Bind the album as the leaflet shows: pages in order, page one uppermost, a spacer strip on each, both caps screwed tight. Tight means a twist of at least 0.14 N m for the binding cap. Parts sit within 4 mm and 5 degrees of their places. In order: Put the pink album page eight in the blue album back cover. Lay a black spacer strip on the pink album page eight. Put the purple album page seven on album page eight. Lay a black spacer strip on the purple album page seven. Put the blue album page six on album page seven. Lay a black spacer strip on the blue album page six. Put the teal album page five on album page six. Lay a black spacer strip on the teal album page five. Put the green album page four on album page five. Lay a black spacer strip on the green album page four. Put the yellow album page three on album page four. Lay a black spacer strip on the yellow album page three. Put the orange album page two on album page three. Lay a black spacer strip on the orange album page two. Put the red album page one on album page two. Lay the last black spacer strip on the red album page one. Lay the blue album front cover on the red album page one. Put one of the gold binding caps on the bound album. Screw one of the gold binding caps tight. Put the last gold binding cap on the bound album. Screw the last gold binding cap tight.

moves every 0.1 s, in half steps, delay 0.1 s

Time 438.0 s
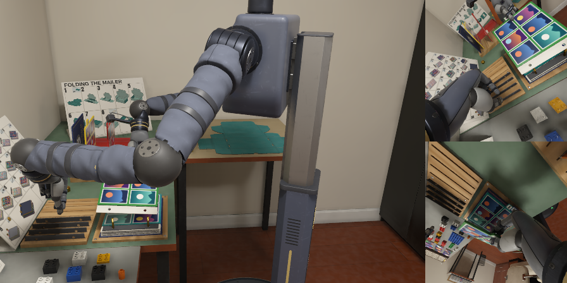C520 R437620513512518402498598518000t515538625i524552626m506554625r490543556l478541551e495581606 L401625455500600500512500401000t515464624i516442625m507456574r490460566l479461560e475569405

hold
hold
R502498501500500497500
R502498501499500494500
R500498500499500492500
R500498500500500490500
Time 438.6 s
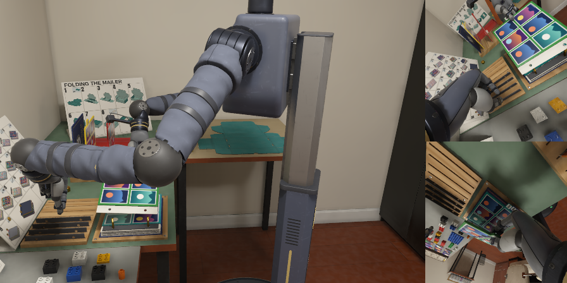C520 R437620513513518402500598518000t515538625i524552626m506554625r490543556l478541551e495581606 L401625455500600500512500401000t515464624i516442625m507456574r490460566l479461560e475569405

R502498501502500491500
hold
R500502500500500497500
R500504500
R500504500
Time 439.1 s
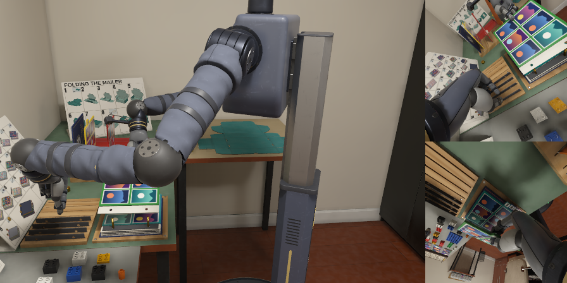C520 R438620513514517402506598518000t515538625i524552626m506554625r490543556l478541551e494580605 L401625455500600500512500401000t515464624i516442625m507456574r490460566l479461560e475569405

hold
hold
R500500500
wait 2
R500512500500498500500 L492510521t500502500i500498500
R500524500501496498500 L482522544
